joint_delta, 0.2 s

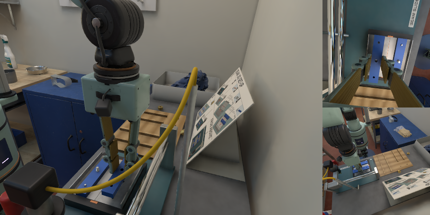R joints 3 31 113 0 36 -93, 714 -39 86, 0 0 -100, -100 0 0, 29. Torso joints 155. Camera 899 -373 439, -23 87 -44, 96 28 5

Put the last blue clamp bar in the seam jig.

R499503501501496500471
